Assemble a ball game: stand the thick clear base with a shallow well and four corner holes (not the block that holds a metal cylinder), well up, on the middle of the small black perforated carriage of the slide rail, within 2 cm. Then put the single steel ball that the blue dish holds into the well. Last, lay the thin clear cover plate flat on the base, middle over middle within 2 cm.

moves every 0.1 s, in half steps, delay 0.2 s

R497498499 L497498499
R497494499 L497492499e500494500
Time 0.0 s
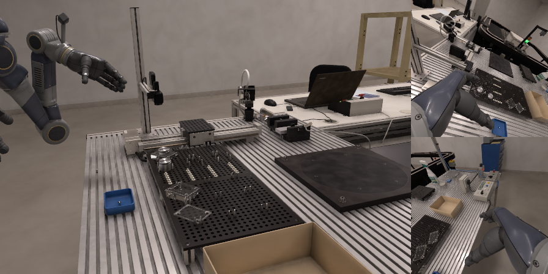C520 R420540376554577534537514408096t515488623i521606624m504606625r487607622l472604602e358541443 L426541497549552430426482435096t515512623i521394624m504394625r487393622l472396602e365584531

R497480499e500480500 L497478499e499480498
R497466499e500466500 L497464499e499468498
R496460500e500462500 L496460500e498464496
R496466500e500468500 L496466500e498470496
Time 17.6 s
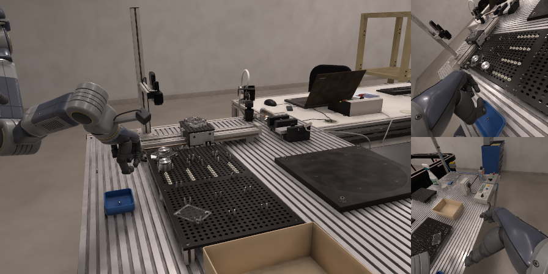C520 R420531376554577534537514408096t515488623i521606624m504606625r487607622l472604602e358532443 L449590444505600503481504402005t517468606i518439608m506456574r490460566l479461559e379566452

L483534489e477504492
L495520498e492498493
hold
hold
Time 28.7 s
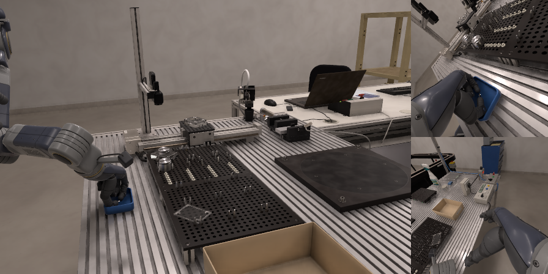C520 R420531376554577534537514408096t515488623i521606624m504606625r487607622l472604602e358532443 L441609440501600503477503403004t517467606i518439607m507457574r491460565l479461560e367571451

hold
hold
Li499499501
hold
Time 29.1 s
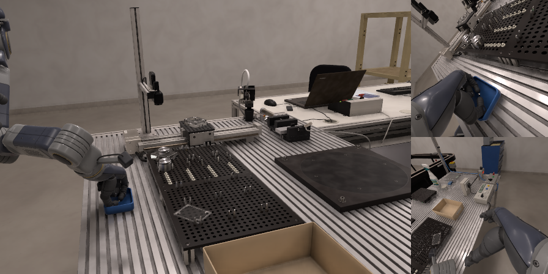C520 R419531376554577534537514408096t515488623i521606624m504606625r487607622l472604602e358532443 L441609440501600503477503403004t517466606i518439607m506456574r491460565l479461560e367571451

Lt500501502
hold
hold
Lt501502502
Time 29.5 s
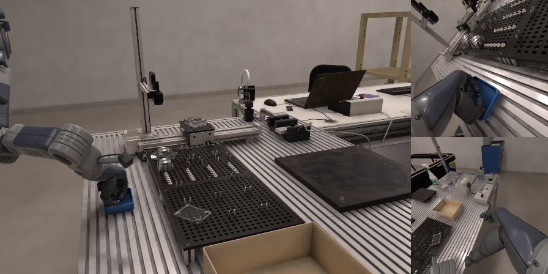C520 R419531376554577534537514408096t515488623i521606624m504606625r487607622l472604602e358532443 L441609440501600503477503403004t517466606i518439607m506456574r491460565l479461560e367571451

Li500499502
Li499499502
hold
Lt501503502
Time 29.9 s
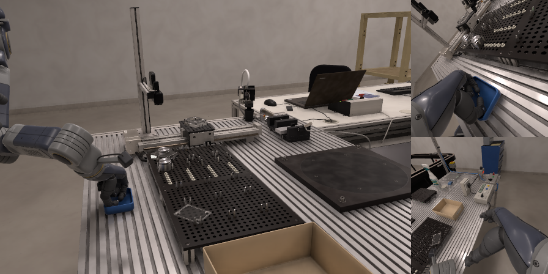C520 R419531376554577534537514408096t515488623i521606624m504606625r487607622l472604602e358532443 L441609440501600503477503403004t517466606i518439607m506456575r491460565l479461560e367571451

hold
hold
hold
hold
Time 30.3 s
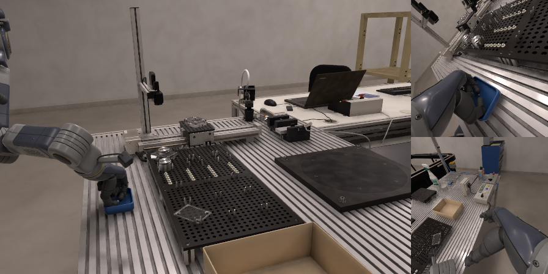C520 R419531376554577534537514408096t515488623i521606624m504606625r487607622l472604602e358532443 L441609440501600503477503403004t517467606i518440608m506456575r491460565l479461560e367571451

hold
hold
Li499498501
hold
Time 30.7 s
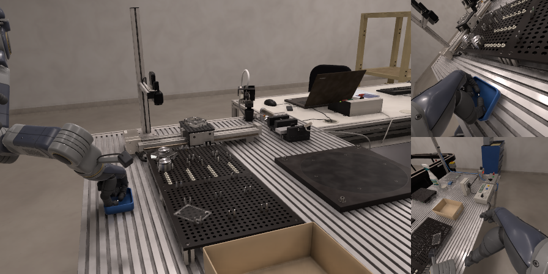C520 R419531376554577534537514408096t515488623i521606624m504606625r487607622l472604602e358532443 L441609440501600503477503403004t517467606i518440608m506456575r491460565l479461560e367571451

hold
Lt501503502
Li499498501
hold
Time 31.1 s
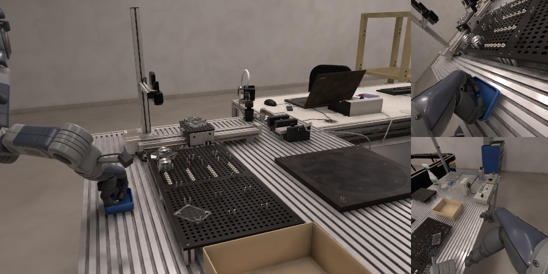C520 R419531376554577534537514408096t515488623i521606624m504606625r487607622l472604602e358532443 L441609440501600503477503403004t517467606i518439608m506456575r491460565l479461560e367571451

hold
hold
hold
hold
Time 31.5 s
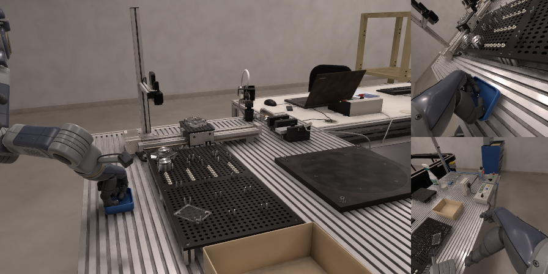C520 R419531376554577534537514408096t515488623i521606624m504606625r487607622l472604602e358532443 L441609440501600503477503403004t517467606i518439608m506456575r491460565l479461560e367571451

hold
hold
hold
hold
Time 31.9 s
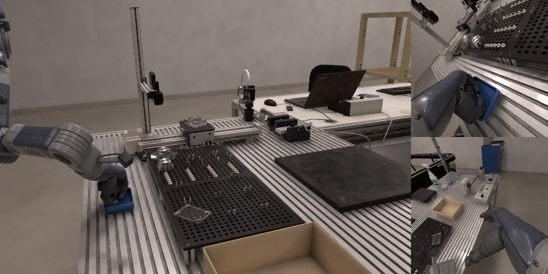C520 R419531376554577534537514408096t515488623i521606624m504606625r487607622l472604602e358532443 L441609440501600503477503403004t517467606i518439608m506456575r491460565l479461560e367571451

hold
Lt501504502i499498502
hold
hold
